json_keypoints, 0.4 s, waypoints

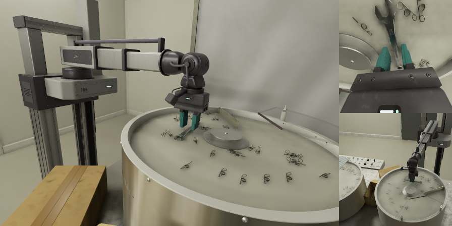R 746 -84 270, 0 0 -100, -100 -2 0, 28. Camera 947 -577 463, -47 83 -29, 86 50 5
{"arm": {"points": [745.6, -83.8, 390.1, 769.8, -83.4, 270.2, 721.5, -84.1, 270.1]}}

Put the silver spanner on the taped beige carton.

{"arm": {"points": [745.6, -83.8, 380.1, 769.8, -83.4, 260.1, 721.5, -84.1, 260.1]}}
